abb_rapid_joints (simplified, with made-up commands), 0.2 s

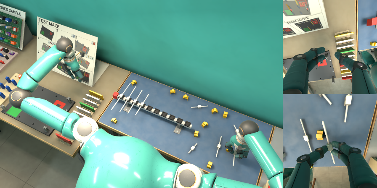R joints 140 116 -106 133 101 -84 133, 365 -367 55, 0 0 -100, 0 -100 0, 7, tips 0 -13 145, 12 12 147, -12 10 146. L joints 131 123 -82 111 -71 106 -88, 362 486 170, 0 1 -100, -28 -96 -1, 24, tips 0 21 145, 12 -20 146, -12 -20 147. Torso joints 336. Base. Camera -244 -263 1262, 49 30 -82, 45 -89 -5
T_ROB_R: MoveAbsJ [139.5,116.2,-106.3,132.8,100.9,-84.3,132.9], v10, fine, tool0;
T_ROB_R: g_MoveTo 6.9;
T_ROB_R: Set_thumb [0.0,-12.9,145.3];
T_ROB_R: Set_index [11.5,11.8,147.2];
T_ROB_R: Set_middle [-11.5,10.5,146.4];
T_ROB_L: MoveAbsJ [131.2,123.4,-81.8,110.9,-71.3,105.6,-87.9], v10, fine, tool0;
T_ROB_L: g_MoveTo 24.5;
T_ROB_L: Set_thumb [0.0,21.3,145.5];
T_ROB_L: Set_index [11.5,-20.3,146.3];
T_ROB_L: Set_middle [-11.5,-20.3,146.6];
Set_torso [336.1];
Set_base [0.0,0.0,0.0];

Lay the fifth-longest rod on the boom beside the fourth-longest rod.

T_ROB_R: MoveAbsJ [142.4,114.7,-101.0,131.7,106.4,-90.2,130.3], v300, fine, tool0;
T_ROB_R: g_MoveTo 0.0;
T_ROB_R: Set_thumb [0.0,-3.9,141.7];
T_ROB_R: Set_index [11.5,4.0,144.5];
T_ROB_R: Set_middle [-11.5,5.5,144.4];
T_ROB_L: MoveAbsJ [131.2,123.4,-81.9,110.9,-71.4,105.6,-87.9], v10, fine, tool0;
T_ROB_L: g_MoveTo 24.6;
T_ROB_L: Set_thumb [0.0,20.6,145.4];
T_ROB_L: Set_index [11.5,-20.3,146.2];
T_ROB_L: Set_middle [-11.5,-20.4,146.5];
Set_base [-0.2,-0.2,0.0];
